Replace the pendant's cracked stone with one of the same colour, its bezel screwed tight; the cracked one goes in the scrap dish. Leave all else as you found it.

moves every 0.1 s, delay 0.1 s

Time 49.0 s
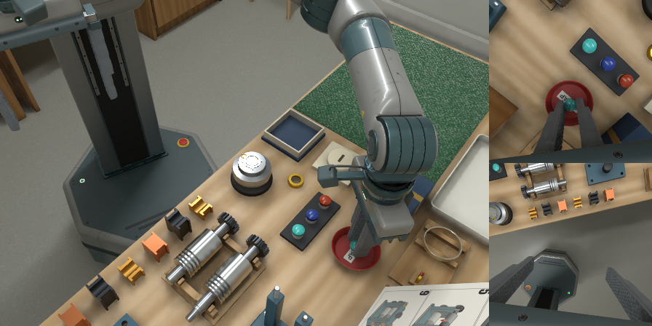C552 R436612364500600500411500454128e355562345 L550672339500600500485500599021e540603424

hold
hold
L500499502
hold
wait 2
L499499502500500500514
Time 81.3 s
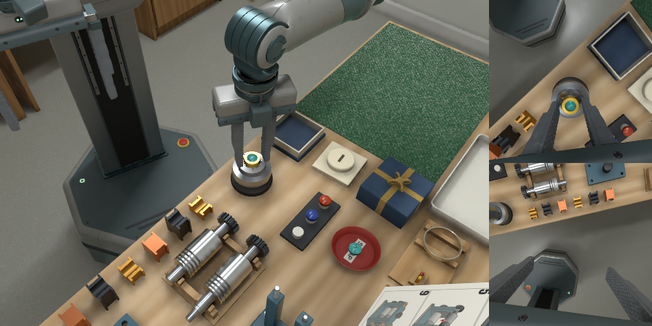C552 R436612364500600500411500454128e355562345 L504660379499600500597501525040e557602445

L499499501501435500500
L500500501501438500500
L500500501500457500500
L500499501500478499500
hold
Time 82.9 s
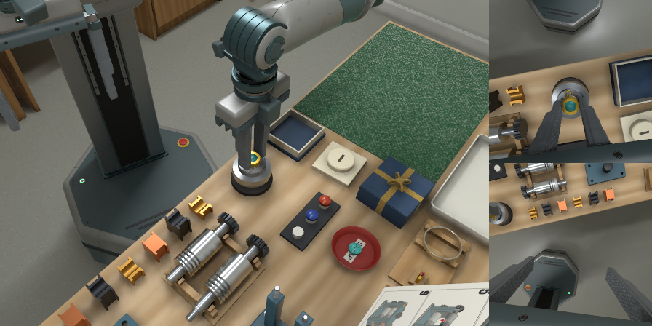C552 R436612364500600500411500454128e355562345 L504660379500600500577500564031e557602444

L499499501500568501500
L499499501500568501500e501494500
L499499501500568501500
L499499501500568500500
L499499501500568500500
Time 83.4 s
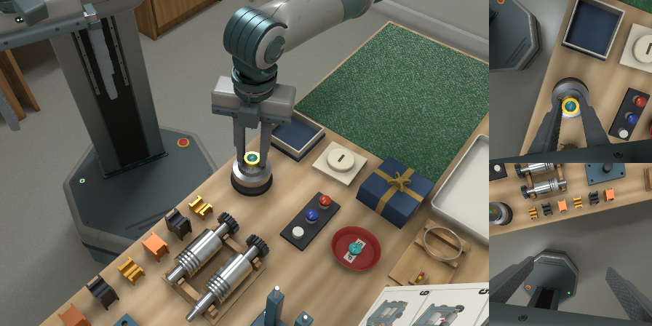C552 R436612364500600500411500454128e355562345 L505660379500600500594500466031e557600445

L499499501500567501500
L499499501500567501500
L499499501500568500500
L499499501500568500500
L499499501500568500500
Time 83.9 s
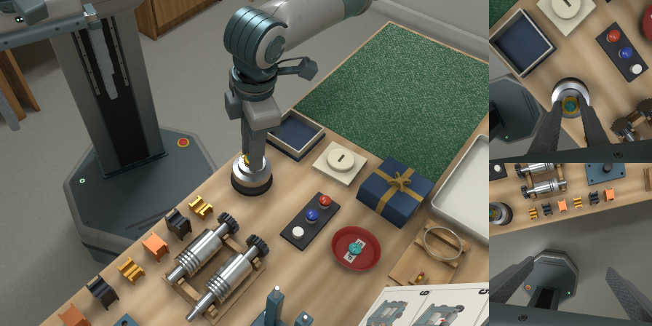C552 R436612364500600500411500454128e355562345 L505660379500600500519500402031e558599445

L499499501500567500500
L499499501500568500500
L499499501500568500500e499495498
L499499501500568500500
L499499501500568500500
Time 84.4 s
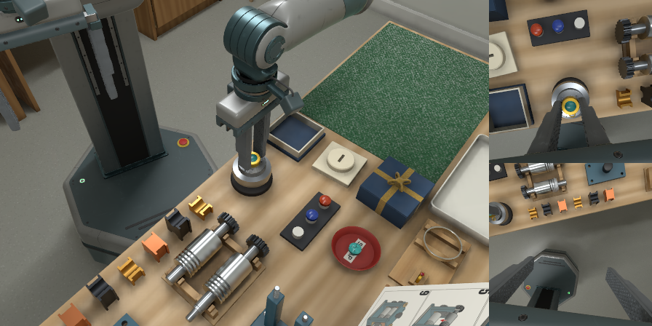C552 R436612364500600500411500454128e355562345 L505660379500600500425500434031e558598445

L499499501500564500500
L499499501500545500500
L499499500500523500500
L499499500500508500500
hold
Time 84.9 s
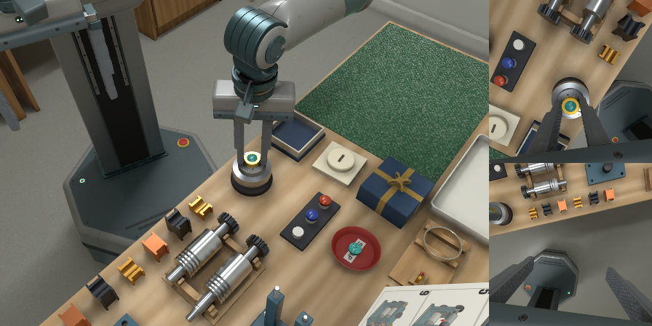C552 R436612364500600500411500454128e355562345 L505660378500600500400500507031e558597445

hold
L499499501500511500500
L499499501500520500500
L499499501500518500500
L499499501500510500500
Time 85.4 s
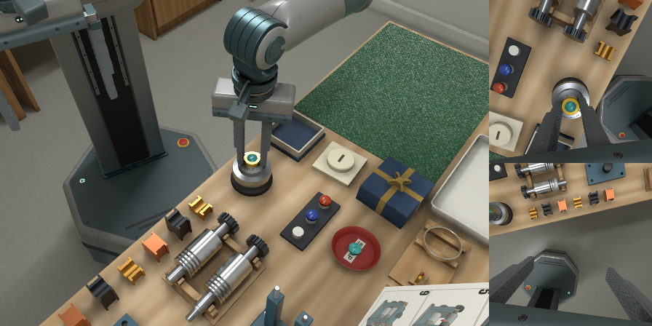C552 R436612364500600500411500454128e355562345 L505660378500600500401500515031e558597445

hold
hold
hold
L499499501500501500514
L499499501500501500509
hold
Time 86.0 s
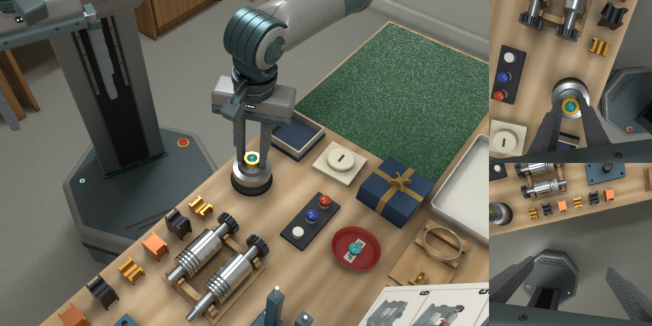C552 R436612364500600500411500454128e355562345 L505660378500600501404500527042e558597444

L500499501
L500494501
L500485501
L499472501499500500514
L499459501
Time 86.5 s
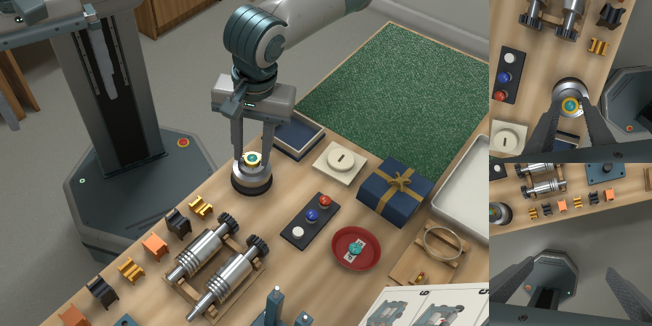C552 R436612364500600500411500454128e355562345 L505658378500600501404500527040e558596444

L499452501500500500511
L500452501
L501460500500500500505
L501469500
L501480501
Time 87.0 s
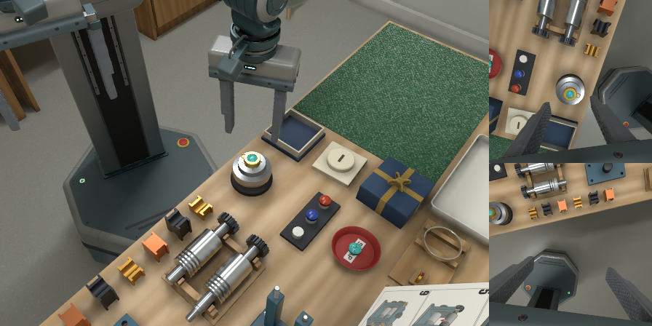C552 R436612364500600500411500454128e355562345 L505640378500600500404500527070e558586444

L500489501
hold
hold
L499499501
hold
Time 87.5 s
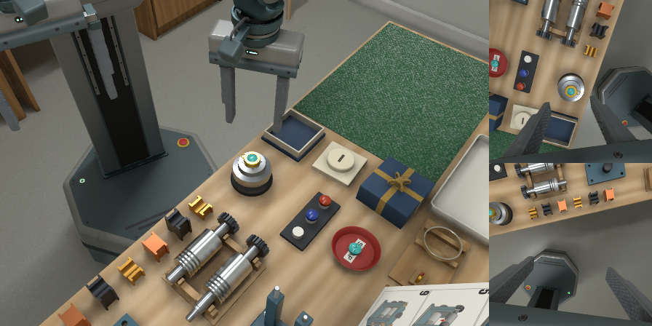C552 R436612364500600500411500454128e355562345 L506635378500600500404500527070e557583444

hold
hold
hold
hold
hold
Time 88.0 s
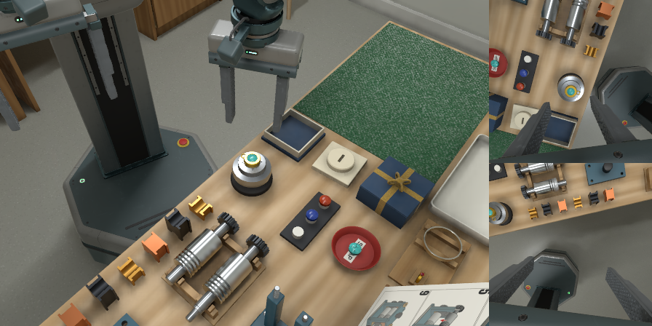C552 R436612364500600500411500454128e355562345 L505635378500600500404500527070e557583444

done
